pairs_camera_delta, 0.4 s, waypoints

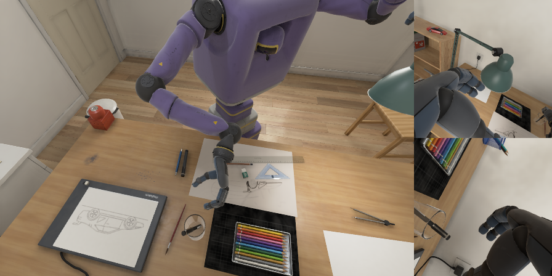R -12 166 553, -80 60 2, 50 68 -53, 60, tips 17 2 105, 26 78 107, 7 78 107. L 492 -344 489, -73 61 30, -49 -78 39, 83, tips 17 11 104, 26 -92 107, 7 -92 107. Camera 737, -1 -61 -79

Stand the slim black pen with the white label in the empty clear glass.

done
